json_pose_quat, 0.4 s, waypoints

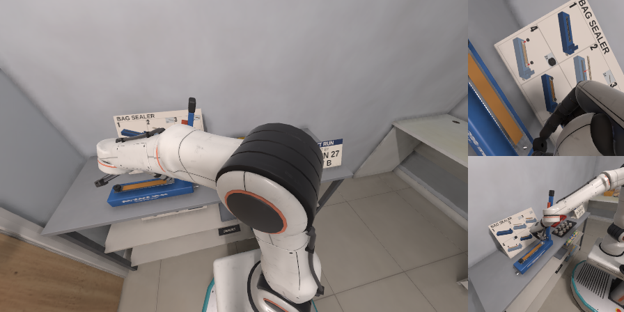R 516 338 917, 7 -33 -94, 98 21 0, 10, tips 22 44 176, 22 87 178, 9 64 89, -14 61 79, -31 60 72. Base. Camera 21 141 1449, 71 -15 -69, -20 -98 0
{"arm": {"position": [0.516, 0.338, 0.917], "rotation": [0.132, 0.619, 0.767, -0.107], "gripper": 0.010, "thumb": [0.022, 0.044, 0.176], "index": [0.022, 0.087, 0.178], "middle": [0.009, 0.064, 0.089], "ring": [-0.014, 0.061, 0.079], "little": [-0.031, 0.060, 0.072]}, "base": [0.000, 0.000, 0.000]}

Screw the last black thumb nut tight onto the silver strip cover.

{"arm": {"position": [0.514, 0.341, 0.912], "rotation": [0.134, 0.618, 0.767, -0.110], "gripper": 0.000, "thumb": [0.023, 0.055, 0.174], "index": [0.024, 0.077, 0.175], "ring": [-0.014, 0.062, 0.079]}}
